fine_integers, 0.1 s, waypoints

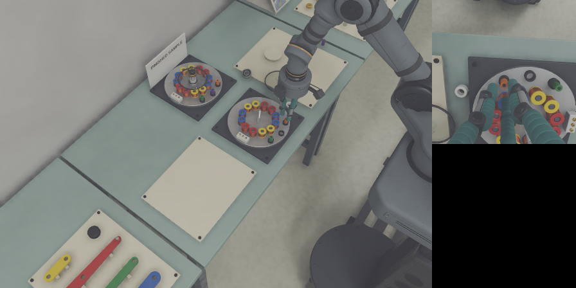R 511 -50 930, 0 0 -100, -72 69 0, 20. Base. Camera 177 755 2035, 35 -42 -84, -79 -61 -2
51140,-5023,92986,12273,-28856,19,1951,0,0,0

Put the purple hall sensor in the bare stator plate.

51121,-5020,92992,12314,-28854,-77,1952,-1,-487,0
